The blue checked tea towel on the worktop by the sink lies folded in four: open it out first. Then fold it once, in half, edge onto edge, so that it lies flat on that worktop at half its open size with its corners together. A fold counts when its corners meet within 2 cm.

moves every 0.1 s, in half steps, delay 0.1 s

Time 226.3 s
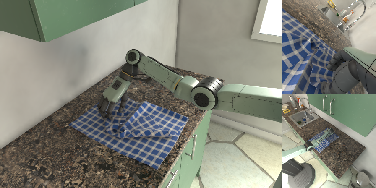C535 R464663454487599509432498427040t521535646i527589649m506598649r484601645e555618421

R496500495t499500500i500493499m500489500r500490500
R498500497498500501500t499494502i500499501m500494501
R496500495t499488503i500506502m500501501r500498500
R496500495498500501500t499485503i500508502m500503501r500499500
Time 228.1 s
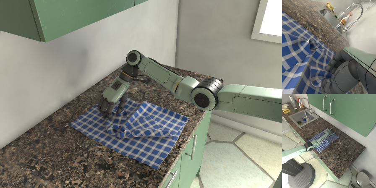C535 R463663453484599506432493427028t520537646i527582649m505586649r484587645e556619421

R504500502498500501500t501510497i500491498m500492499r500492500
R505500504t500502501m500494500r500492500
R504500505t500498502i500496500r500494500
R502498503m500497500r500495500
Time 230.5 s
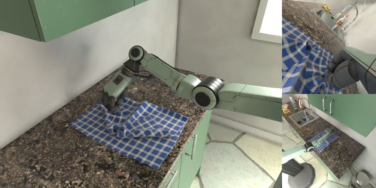C535 R464657455481598505430490430000t519558644i528568649m505564647r484563646e557618423

R496486498500502500500t500492505i500497501m500499503r500495500
Ri500496500m500499502r500499500
Ri500494500m500497501r500501500
R500498500500502500500t500499500i500498500m500502500r500504500
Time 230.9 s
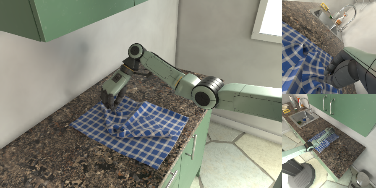C535 R463655454482598505429490431000t519550649i528565650m505563650r484560646e556618422

R501498502499506498500t500490501i500507501m500511501r500510501
R504500502496512495500t501482501i500517501m500521501r500523501
R506502505495520494500t501474500i500530501m500522500r500528500
R505502506496526491500t500478499i499520499m500515499r500520499
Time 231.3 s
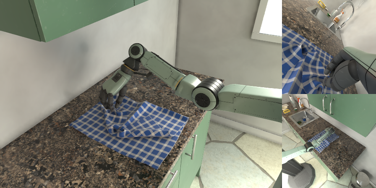C535 R463655455484599504424490436020t520538650i528575651m505577651r484577647e557619422

R505502506496528491500i499512498m500511499r500511499
R505500506496526491500
R506500508494526492500
R506502508494526492500m500502500r500501500
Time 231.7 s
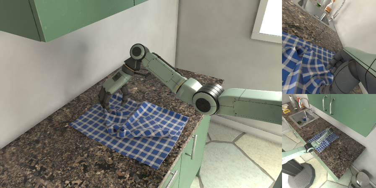C535 R465655456492600503412494454053t519520649i527592650m505592650r484593646e557624421

R506502505496522491500
R505500504497516492500
R502500503498512497500
R502500503499508498500
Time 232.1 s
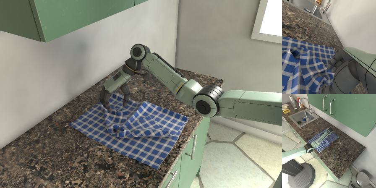C535 R466656457498600500405498468054t519520649i527593650m505593650r484593646e558626420

hold
hold
hold
R507502500500510500500t500498500i500502500m500502500r500502500
R517504503500520503500m500501500
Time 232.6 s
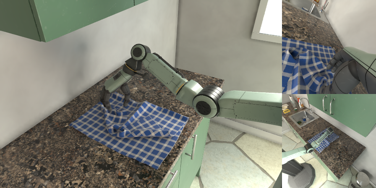C535 R466656458498600499405498470054t519520649i527593650m505593650r484593646e558626420

R520504503500522503500t500497500i500503500m500502500r500503500
R520504503500522500500t500499500i500501500r500501500
R513512501t500496500i500504500m500504500r500504500
R506520501t500499500i500501500m500501500r500501500
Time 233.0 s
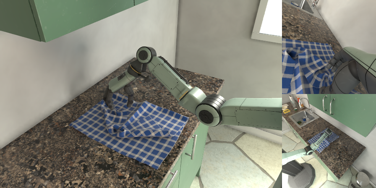C535 R470656458497600500401497486059t519517649i527595650m505595650r484596646e561636418

R503520500t500496500i500504500m500504500r500504500
R503520500
R502516499
R502512499500502497500
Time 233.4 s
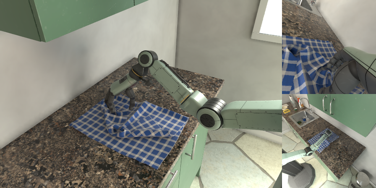C535 R471661459497600500401497487066t519514649i527599650m505599650r484599646e562639417

R500508500
R500506500t500502500i500498500m500498500r500498500
R497502500t501504500m500499500r500495500
R496502498t501511499i500494500m500497499r500494500
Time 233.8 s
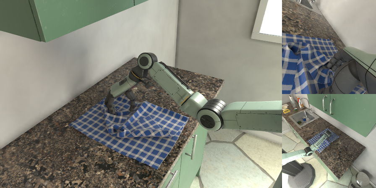C535 R471663459499600500401499488067t519513649i527599650m505599650r484600646e563640417

R494500499t502522497i500488499m500494499r500495500
R494500499t502532494i500482498m500490498r500496500
R496498501500500503500t502527494i500484498m500489499r500495500
R496500501t499488503i500503501m500500501r500497500
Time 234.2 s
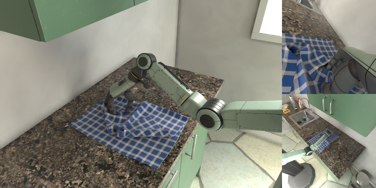C535 R470663458499600500401499488036t521534646i527587649m505593649r484593646e562639417

R496500498m500501502
R495500496t498487504i500503501m500502501r500498500
R494500499t499500500i500498500m500499500
R496500501t500502500i500499500m500498500
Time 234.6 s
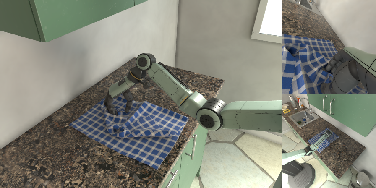C535 R469663458497600500401497488044t520526649i527588650m505590650r484590646e562639416

R494500499t500499500i500499500m500495500r500496500
R494500499501500502500t500500501i500497500m500495500r500495500
R494498499t500502500m500495500r500495500
R496498498500500503500t500504500i500496500m500495500r500495500
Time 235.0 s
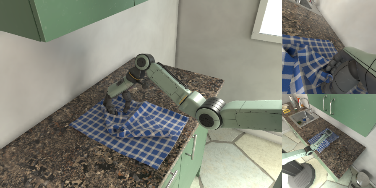C535 R468664458497600500401497488038t520529649i527584650m505586650r484586646e561638416

R496500498t500504500i500496500m500495500r500496500
R496500501t500504499i500499500m500499500r500495500
R494500499t501514497i500493499m500497499r500495500
R494500499t500502500i500498500m500497500r500497500
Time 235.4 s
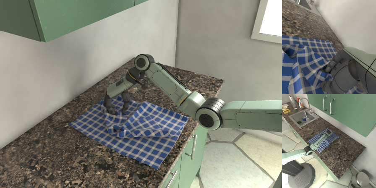C535 R466664458496600500401496488029t520533649i527580650m505581650r484580646e561637416

R494500499500500503500t500501501i500496500m500495500r500496500
R494498499t499498502i500498501r500496500
R496498498t500502500i500497500m500495500r500496500
R496498498500500503500t500505500i500496500m500495500r500496500
